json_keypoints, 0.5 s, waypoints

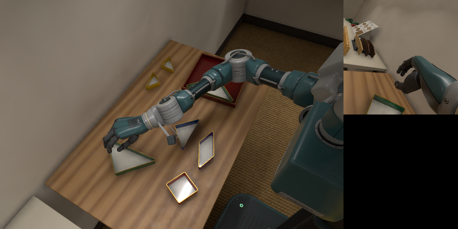R 570 218 159, 35 51 -79, 46 64 62, 21, tips 15 29 124, 24 65 125, 6 64 125, -10 40 66, -21 39 60. Camera 167 436 908, 35 -47 -81, -83 -56 -3
{"arm": {"points": [528.9, 156.4, 253.8, 560.9, 204.4, 146.6, 580.0, 230.6, 171.8], "thumb": [14.7, 28.5, 124.3], "index": [23.6, 64.8, 125.3], "middle": [6.3, 64.4, 125.2], "ring": [-9.8, 40.2, 66.2], "little": [-21.4, 38.9, 59.8]}}

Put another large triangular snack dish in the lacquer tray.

{"arm": {"points": [522.7, 149.4, 231.8, 548.2, 183.7, 117.8, 569.5, 212.1, 138.5], "thumb": [14.7, 28.7, 124.3], "index": [23.4, 65.4, 125.1], "middle": [6.0, 63.8, 125.2], "ring": [-9.8, 40.2, 66.3], "little": [-21.2, 38.9, 59.8]}}
